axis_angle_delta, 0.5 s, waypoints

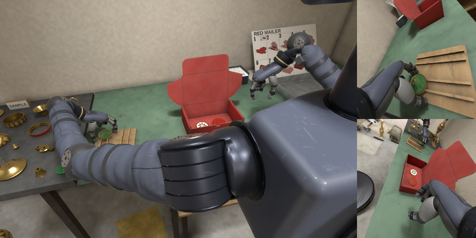R 493 -177 994, -9 -6 -99, 35 93 -9, 28, tips 15 17 124, 15 76 126, 6 44 74, -10 40 67, -21 39 60. L 583 479 866, 1 -3 -100, -46 89 -4, 74, tips 15 -3 124, 24 -91 125, 6 -91 126, -10 -40 66, -21 -39 60. Base. Camera -122 282 1444, 77 -14 -62, -21 -98 -4

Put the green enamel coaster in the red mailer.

right position: 0.0 0.0 0.0; gripper: 2.8; thumb: 0.0 0.0 0.0; index: 0.0 0.0 0.0; middle: 0.0 0.0 -0.1; ring: 0.0 0.0 0.0; little: 0.0 0.0 0.0
left position: 0.0 0.0 0.0; rotation: 0.30 0.04 0.95 0.1; gripper: 5.8; thumb: 0.0 -0.8 0.0; index: 0.0 0.9 0.0; middle: 0.0 0.9 0.0; ring: 0.0 0.0 0.0; little: -0.1 0.0 -0.1
base: 0.0 0.0 0.0
